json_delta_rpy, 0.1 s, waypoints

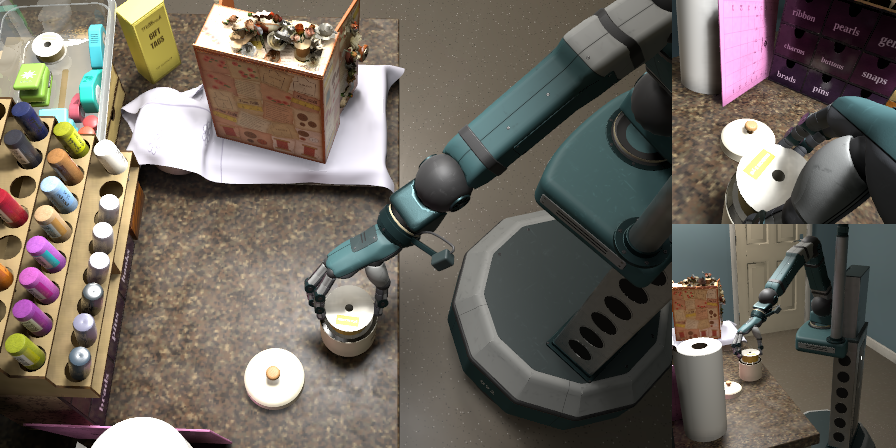R 158 621 98, -30 35 -89, 65 75 8, 65, tips 15 7 125, 21 87 126, 4 88 125. Camera -120 896 1157, 33 -30 -90, -68 -73 -1

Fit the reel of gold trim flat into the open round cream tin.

{"arm": {"position": {"x": 0.3, "y": 0.5, "z": -4.5}, "rotation": {"roll": -4.2, "pitch": 0.9, "yaw": 0.0}, "grip": 0.52, "thumb": {"thumb_x": 0.0, "thumb_y": 15.9, "thumb_z": -1.0}, "index": {"index_x": -0.4, "index_y": -10.1, "index_z": 0.0}, "middle": {"middle_x": 0.7, "middle_y": -5.2, "middle_z": -0.5}}}
